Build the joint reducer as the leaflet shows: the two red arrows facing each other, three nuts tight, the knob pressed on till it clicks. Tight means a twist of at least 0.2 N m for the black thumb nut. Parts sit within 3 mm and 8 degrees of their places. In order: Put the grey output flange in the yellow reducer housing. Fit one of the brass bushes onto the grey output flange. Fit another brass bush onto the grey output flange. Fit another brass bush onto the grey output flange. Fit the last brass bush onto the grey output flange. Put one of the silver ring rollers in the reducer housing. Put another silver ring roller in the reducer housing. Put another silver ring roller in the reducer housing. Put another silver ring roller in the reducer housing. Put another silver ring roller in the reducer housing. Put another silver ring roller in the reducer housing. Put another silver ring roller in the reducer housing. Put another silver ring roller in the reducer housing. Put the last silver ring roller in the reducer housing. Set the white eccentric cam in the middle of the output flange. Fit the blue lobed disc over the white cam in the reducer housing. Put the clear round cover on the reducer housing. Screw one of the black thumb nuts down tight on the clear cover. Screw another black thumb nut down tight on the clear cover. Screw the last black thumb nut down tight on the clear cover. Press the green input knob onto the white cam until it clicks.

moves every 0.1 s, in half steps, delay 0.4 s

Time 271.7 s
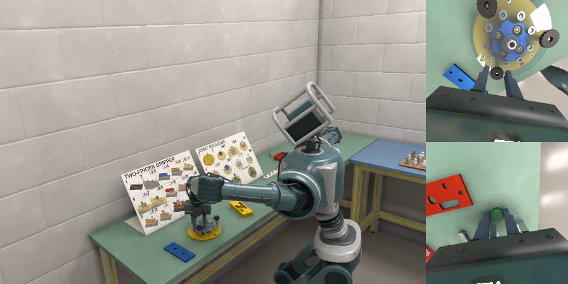C518 R661711757500600500570500429029e654639684 L472700567500600500600500491034e490618498

L502500500500576500500
L502500500500596500500
L500500500500610500500e498512498
L500500500500616500500
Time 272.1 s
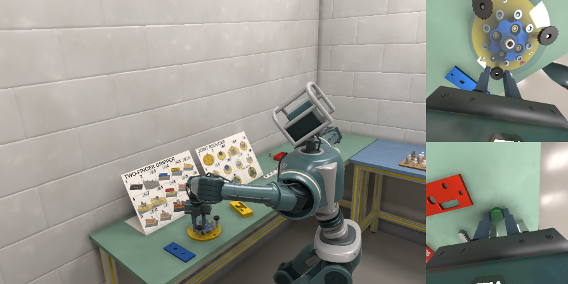C518 R661711757500600500570500429029e654639684 L472700567500600500598500482027e490619497

L500500500500616500500e498510500
L502500500498616500500
L502500500498616500500e498508500
L500500500498616500500
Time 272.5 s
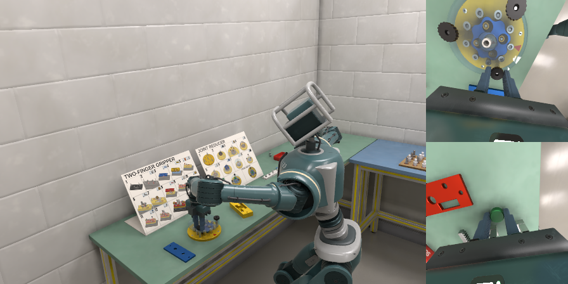C518 R661711757500600500571500429029e654639684 L472700567500600500563501423026e489621497

L500500498498616500500e500504496
L500500498498616500500
L500500498498616500500
L500500498498616500500e500504498
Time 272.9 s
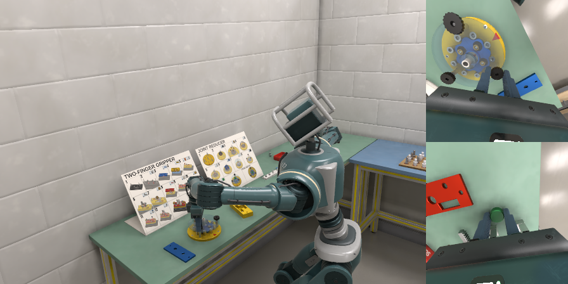C518 R661711757500600500570500429029e654639684 L472700567500600501480501402026e489623496

L500500498498616502500
L500500498498616502500
L500500498500618502500e500504498
L500500498500616502500
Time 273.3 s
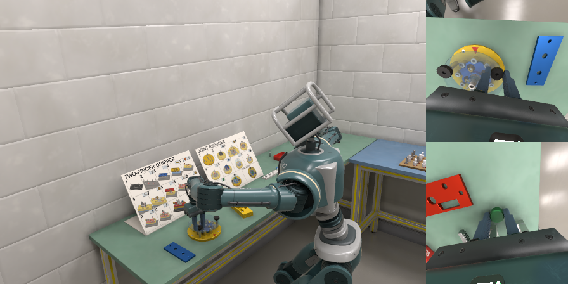C518 R661711757500600500570500429029e654639684 L472700567500600501411501454026e489625495

L500500498498616502500
L500500498498616502500e500502498
L500500498500616500500
L500500498498616500500
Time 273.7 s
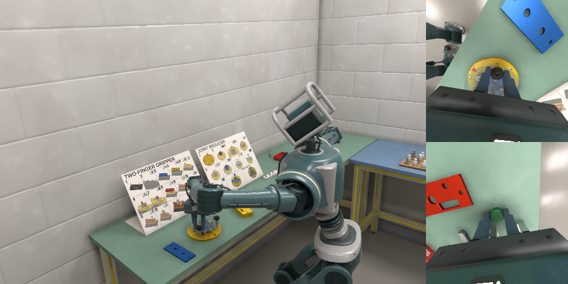C518 R661711757500600500571500429029e654639684 L472700567500600501409500541026e489626495

L500500498498616500500e500502498
L500500498498616500500
L500500498498616500500
L500500498498616500500e500500500
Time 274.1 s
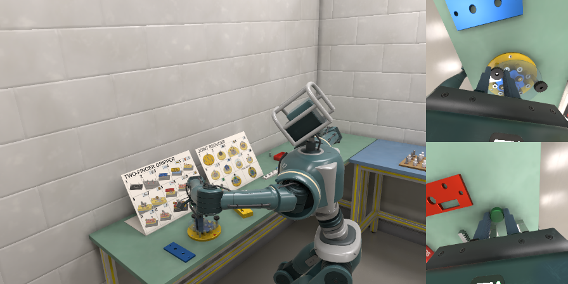C518 R661711757500600500570500429029e654639684 L472700567500600501474499597026e488627494

L500500498498608500500
L500500500500568500500
hold
hold
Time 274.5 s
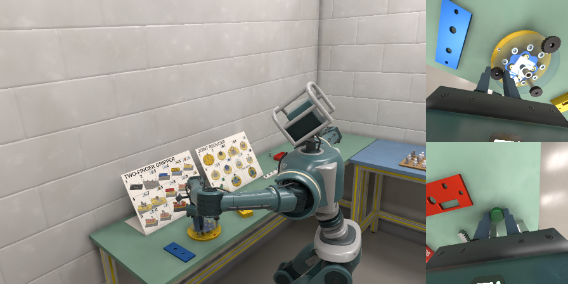C518 R661711757500600500570500429029e654639684 L472700567500600501559499581026e488629494

L500500498500500502500
hold
hold
L500500500498490500510
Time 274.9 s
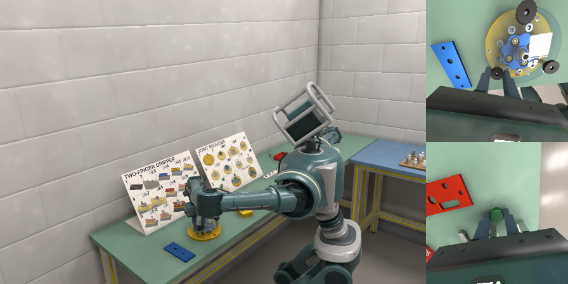C518 R661711757500600500571500429029e654639684 L472700567500600501591499541026e488629494

L500500500498476500508
L500500500500450500500
L500500500500424500500e502490498
L500500500500404500500
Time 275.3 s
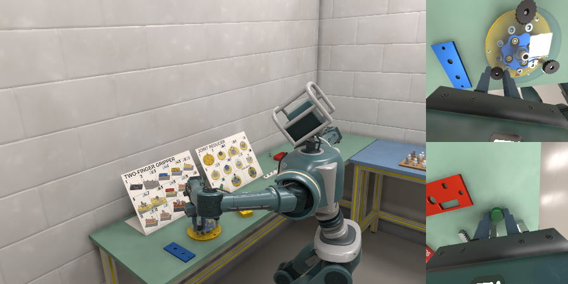C518 R661711757500600500571500429029e654639684 L472700567500600501591500541026e488629494

L500498502500390502500
L500500500500384500500e500494502
L500502500502384500500
L500500500502384500500
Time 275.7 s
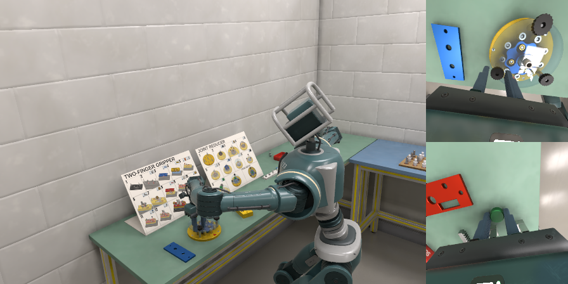C518 R661711757500600500571500429029e654639684 L472700567500600500570500571034e488629494

L500500500500384500500e500492504
L500500500500384500500
L500500500500384500500
L500500500500384500500e500494504
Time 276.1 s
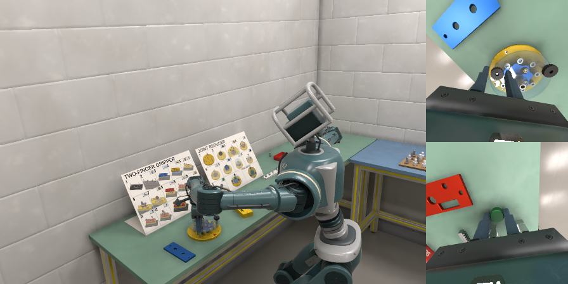C518 R661711757500600500570500429029e654639684 L472700567500600500491500600034e488628494

L500500500500384500500
L500498500502384500500e502490500
L500500500502384500500
L500500500500384500500e500490506
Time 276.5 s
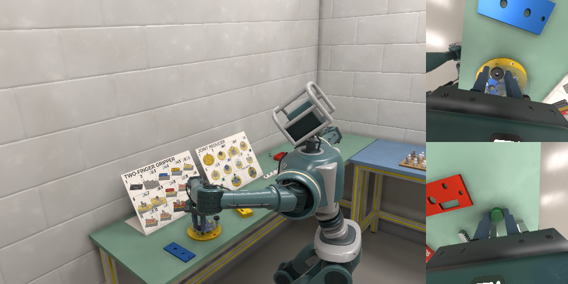C518 R661711757500600500570500429029e654639684 L472700567500600500417500556034e488627495

L500500500500384498500
L500500500502384500500e502490500
L500500500502384500500
L500500500500384500500
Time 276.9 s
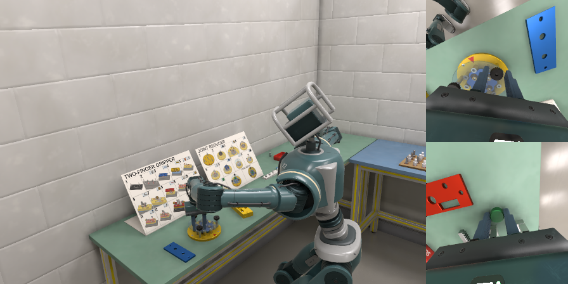C518 R661711757500600500571500429029e654639684 L472700567500600501404500471034e489625495

L500500500500384500500e500490508
L500500500500384500500
L500500500502384500500e502488504
L500500500502384500500
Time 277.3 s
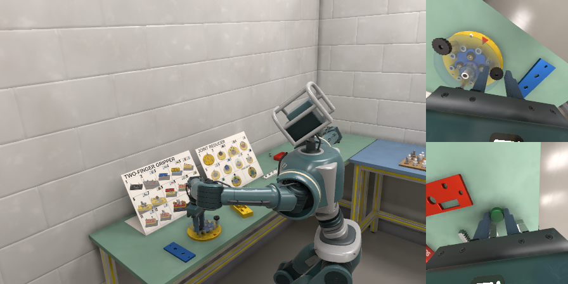C518 R661711757500600500570500429029e654639684 L472700567500600501463501407034e489623496

L502498502500384500500
L502500500500384498500e502488506
L500500500502392500500
L500500500500434500500
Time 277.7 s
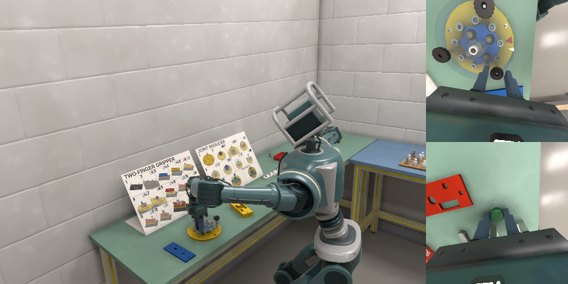C518 R661711757500600500571500429029e654639684 L472700567500600500549500413034e489621497

L500500500500478500500
L500500500500496500500
hold
L500500500500502500466
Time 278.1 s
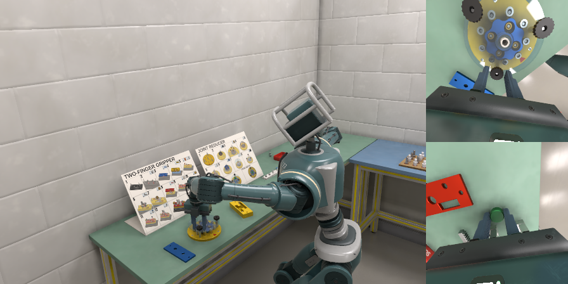C518 R661711757500600500571500429029e654639684 L472700567500600500598500481034e490619497

L500500500500510500500
L500500500500524500500
L500500500500550500500
L500500500500576500500e500502496
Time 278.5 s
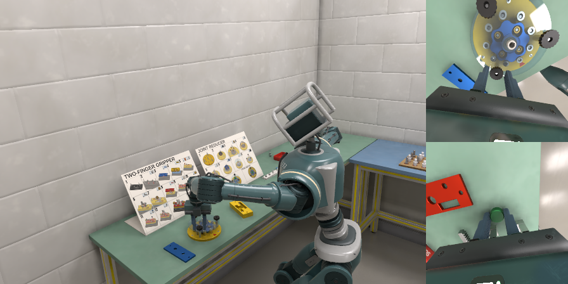C518 R661711757500600500570500429029e654639684 L472700567500600500600500491034e490619498

L500500500500594500500
L500500500500606500500
L500500500500610500500e498510498
L500500500500610500500
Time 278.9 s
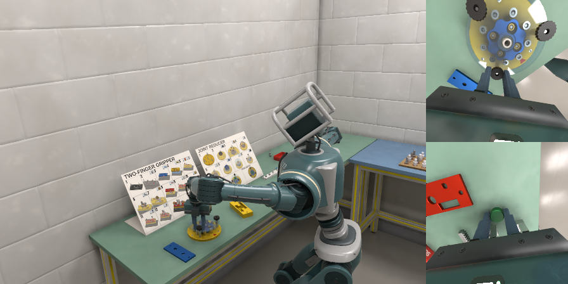C518 R661711757500600500570500429029e654639684 L472700567500600500595500470026e489620497

L500500500500610500500
L500500500500612500500e500506496
L500500500500612502500
L500500500500610502500
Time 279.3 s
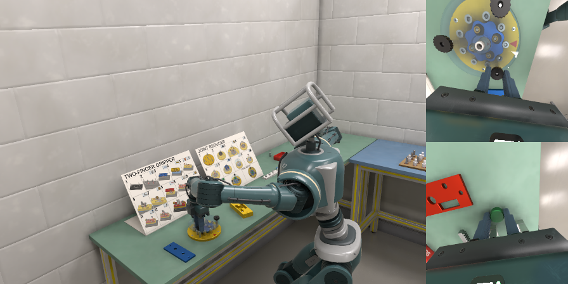C518 R661711757500600500570500429029e654639684 L472700567500600501547500412026e489621496

L500500500498610500500e498506502
L500500498498612500500
L500500498498612502500e500502498
L500500498498612502500
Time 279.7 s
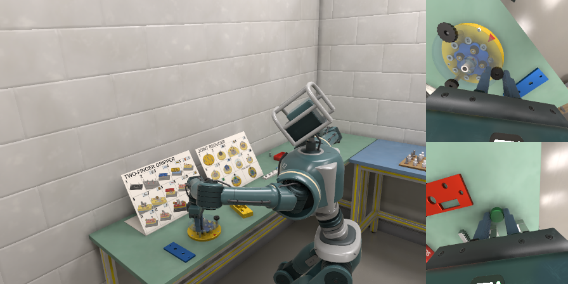C518 R661711757500600500571500429029e654639684 L472700567500600501465501406026e489623496

L500500500498612502500
L500500500500612500500e500504498
L500500500500612500500
L500500500500612500500
